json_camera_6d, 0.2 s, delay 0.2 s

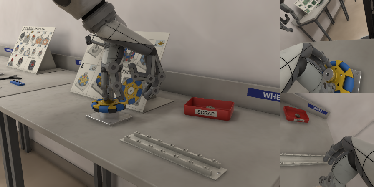R -13 -3 560, 0 97 26, 98 -6 21, 38, tips 14 23 134, 25 78 136, 7 78 135, -11 44 71. L -100 2 874, -1 96 28, -8 -28 96, 38, tips 14 -23 134, 26 -78 135, 6 -77 135, -11 -45 67. Camera 1114, 0 -96 -26
{"right": {"position": [-0.013, -0.003, 0.560], "rotation": [-0.213, -0.255, 0.943, 0.977, -0.058, 0.205], "gripper": 0.038, "thumb": [0.014, 0.023, 0.134], "index": [0.025, 0.078, 0.136], "middle": [0.007, 0.078, 0.135], "ring": [-0.011, 0.044, 0.071]}, "left": {"position": [-0.100, 0.002, 0.874], "rotation": [-0.997, 0.014, -0.076, -0.077, -0.276, 0.958], "gripper": 0.038, "thumb": [0.014, -0.023, 0.134], "index": [0.026, -0.078, 0.135], "middle": [0.006, -0.077, 0.135], "ring": [-0.011, -0.045, 0.067]}}

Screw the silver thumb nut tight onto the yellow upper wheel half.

{"right": {"position": [-0.013, -0.003, 0.560], "rotation": [-0.213, -0.256, 0.943, 0.977, -0.058, 0.205], "gripper": 0.039, "thumb": [0.014, 0.023, 0.134], "index": [0.025, 0.078, 0.136], "middle": [0.007, 0.078, 0.135], "ring": [-0.011, 0.044, 0.071]}, "left": {"position": [-0.099, 0.001, 0.875], "rotation": [-0.906, 0.118, -0.407, -0.424, -0.247, 0.872], "gripper": 0.037, "thumb": [0.014, -0.024, 0.134], "index": [0.026, -0.078, 0.135], "middle": [0.007, -0.078, 0.135], "ring": [-0.011, -0.044, 0.070]}}
